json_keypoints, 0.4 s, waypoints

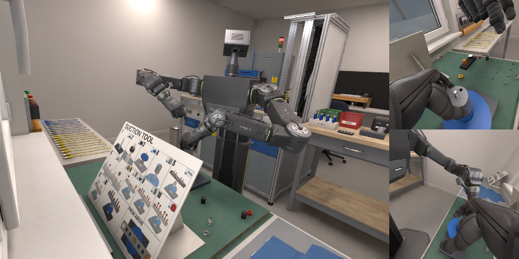R 351 -109 1062, -44 12 -89, 26 97 0, 39, tips 13 4 104, 13 75 105, 5 37 62, -8 33 55, -18 33 50. L 425 -8 956, -27 -28 -92, -73 69 0, 27, tips 14 -10 105, 12 -63 105, 5 -38 53, -9 -36 47, -18 -35 43. Base. Camera 1116 444 1273, -82 -50 -27, -54 84 8
{"right": {"points": [403.9, -123.4, 1169.5, 343.9, -137.5, 1062.4, 359.0, -80.7, 1062.6], "thumb": [12.5, 4.4, 104.3], "index": [12.9, 74.6, 105.4], "middle": [5.1, 36.9, 61.9], "ring": [-8.3, 33.5, 55.1], "little": [-18.1, 32.9, 49.9]}, "left": {"points": [457.2, 26.3, 1066.0, 407.5, 8.5, 955.7, 441.8, -23.9, 955.6], "thumb": [13.8, -10.3, 104.6], "index": [12.0, -62.5, 105.1], "middle": [5.3, -37.6, 52.6], "ring": [-8.9, -35.7, 47.0], "little": [-18.4, -34.7, 43.0]}, "base": [0.0, 0.0, 0.000]}

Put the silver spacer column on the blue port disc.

{"right": {"points": [404.3, -123.2, 1169.3, 344.2, -137.4, 1062.3, 359.4, -80.3, 1062.5], "thumb": [13.0, 4.5, 104.4], "index": [12.9, 74.4, 105.4], "middle": [5.2, 37.0, 61.8], "ring": [-8.0, 33.7, 54.7], "little": [-17.6, 33.4, 49.2]}, "left": {"points": [457.3, 26.4, 1040.1, 413.4, 3.5, 929.7, 436.5, -18.4, 929.7], "thumb": [13.7, -35.9, 99.1], "index": [15.6, -40.0, 99.1], "middle": [5.3, -37.4, 52.6], "ring": [-9.1, -35.9, 46.7], "little": [-18.1, -34.7, 43.1]}, "base": [-0.1, -0.1, 0.000]}
